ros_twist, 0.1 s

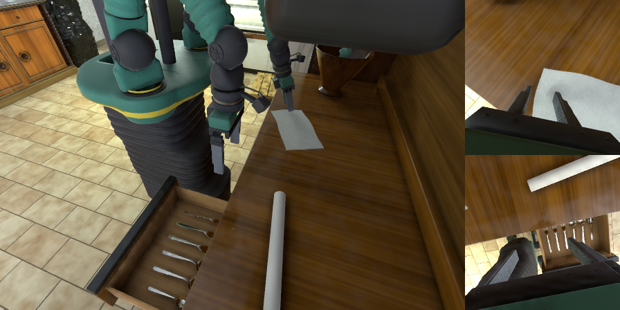R 370 -305 358, 0 0 -100, 0 -100 0, 110. L 480 167 264, 31 13 -94, 41 -91 1, 48. Camera 513 -698 751, -23 69 -69, 94 33 2

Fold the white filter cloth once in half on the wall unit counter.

right_twist: {linear: {x: 0.000, y: 0.000, z: 0.000}, angular: {x: 0.00, y: 0.00, z: 0.00}}
right_gripper: {position: 0.110}
left_twist: {linear: {x: 0.007, y: -0.011, z: -0.020}, angular: {x: 0.00, y: 0.00, z: 0.00}}
left_gripper: {position: 0.048}
